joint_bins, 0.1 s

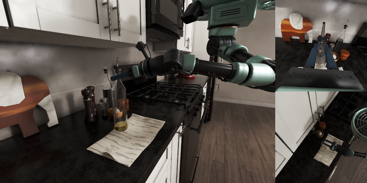R joints -127 67 84 106 67 36 44, 409 386 1175, 97 -1 -26, -1 -100 0, 24. Torso joints 679. Camera 46 788 1246, 53 -81 -24, -84 -54 -3

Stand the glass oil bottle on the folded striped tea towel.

119 125 131 134 128 130 130 1 128
